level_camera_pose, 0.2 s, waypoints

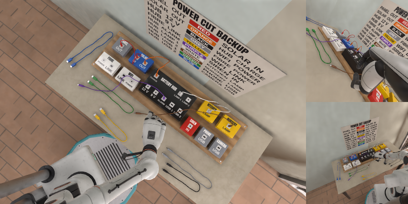R -13 1154 54, 7 96 27, 13 -28 95, 8, tips 25 46 155, 25 88 156, 8 61 105, -14 57 94, -30 56 84. Base. Camera 1277, 0 99 15, 100 0 0
R497789264507596527513472595008t500500500i500500500m500500500r500500500l500500500 B500500500

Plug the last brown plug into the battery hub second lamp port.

R489795267494597524514477596008
